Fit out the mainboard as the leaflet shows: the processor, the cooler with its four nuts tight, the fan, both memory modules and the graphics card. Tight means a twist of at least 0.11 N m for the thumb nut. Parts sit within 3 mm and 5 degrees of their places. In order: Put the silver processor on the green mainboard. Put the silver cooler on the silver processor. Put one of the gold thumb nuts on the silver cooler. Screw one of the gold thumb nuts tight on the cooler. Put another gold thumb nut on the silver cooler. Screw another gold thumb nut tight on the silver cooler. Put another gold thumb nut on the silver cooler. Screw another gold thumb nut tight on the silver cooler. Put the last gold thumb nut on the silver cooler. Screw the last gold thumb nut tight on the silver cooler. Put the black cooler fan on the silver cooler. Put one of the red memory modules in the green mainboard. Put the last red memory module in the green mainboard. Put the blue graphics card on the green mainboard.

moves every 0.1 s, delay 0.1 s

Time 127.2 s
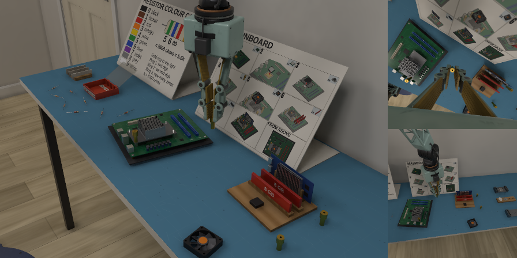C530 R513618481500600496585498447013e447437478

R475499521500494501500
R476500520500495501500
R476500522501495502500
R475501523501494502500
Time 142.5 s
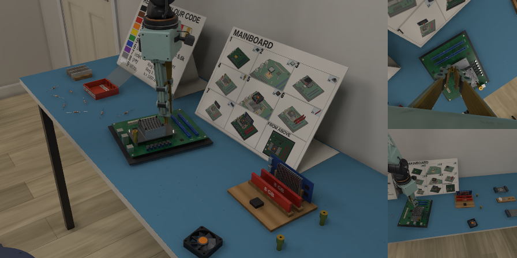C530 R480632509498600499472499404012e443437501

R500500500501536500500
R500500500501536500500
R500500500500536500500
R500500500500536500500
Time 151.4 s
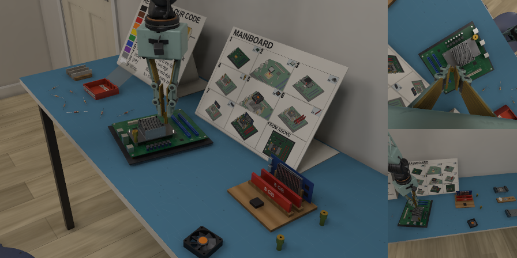C530 R480632511500600502404499528012e444437501

R500499501500536500500
R500499500501536500500
R500499499500528500500
R501499499500514500500
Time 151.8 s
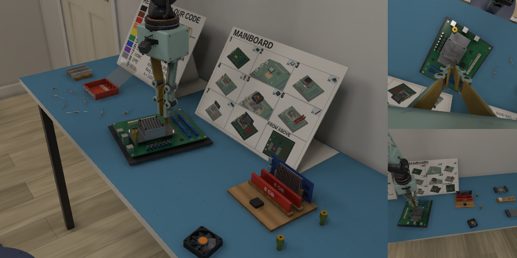C530 R481632511501600502431499573012e444437501

hold
hold
R500500500500500500514
R500500500500500500509
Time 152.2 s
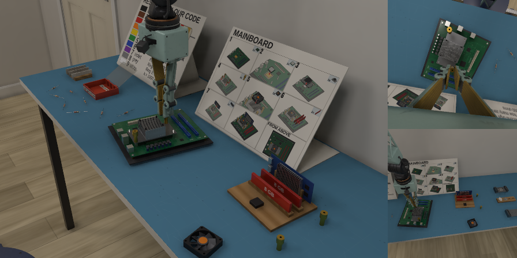C530 R481632511501600502436499577012e444437501

hold
hold
hold
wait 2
R500500500500492500500
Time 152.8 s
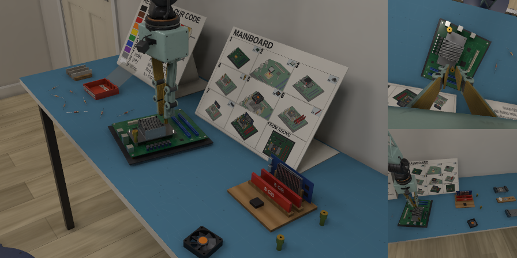C530 R481632511501600502436499577022e444437501

R500500500500478500500
R500500500500468500500
R500500500500464500500
R500500500500464500500
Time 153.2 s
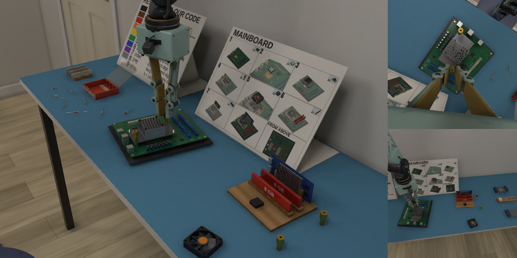C530 R481632511500600502415499552022e444437501

R500500500500464500500
R500500500500464500500
R500500500499464500500
R499500500499464500500
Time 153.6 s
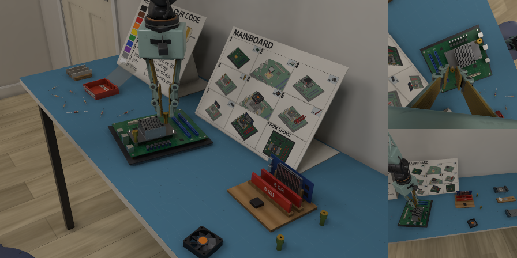C530 R480632510499600502400499502022e444437501

R500500500500464500500
R500500500500464500500
R500500500500464500500
R500500501500464500500
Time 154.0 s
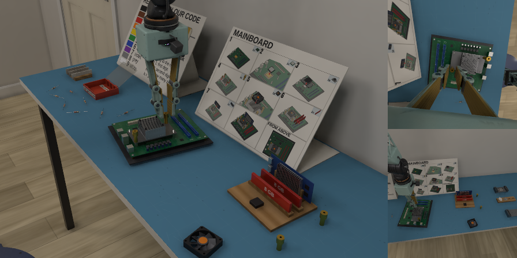C530 R480632510499600501413499451022e443437501

R500500500500465500500
R500500500500464500500
R500500500500464500500
R501500500500464500500
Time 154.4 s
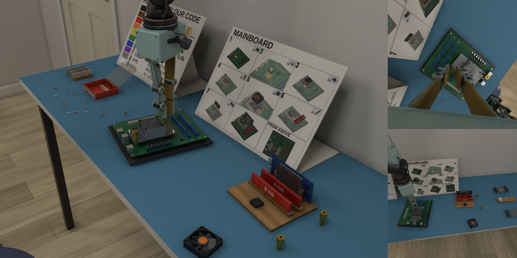C530 R480632510499600500450499414022e443437501

R500500500499464500500
R500500500499464500500
R500500500500464500500
R500500500500465500500
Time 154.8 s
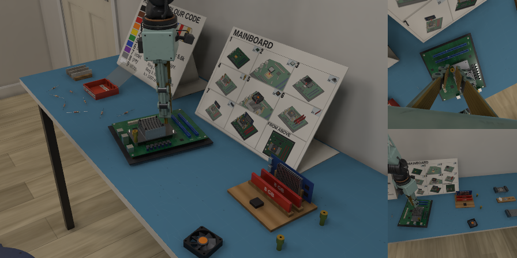C530 R481632509499600498500498400022e443437501

R500500500500464500500
R500500500500464500500
R500500499500465501500
R500500500500475500500
